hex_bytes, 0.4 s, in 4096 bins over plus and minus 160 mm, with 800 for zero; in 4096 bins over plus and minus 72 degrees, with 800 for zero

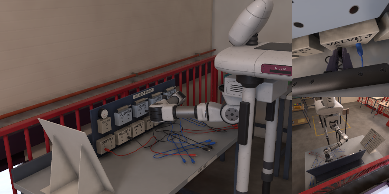R 65 759 1987, -50 78 38, 61 1 79, 12. Base. Camera 824, -1 29 96, 100 4 0

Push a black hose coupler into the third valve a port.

7BF80C7B98087FC801BF58077FE800
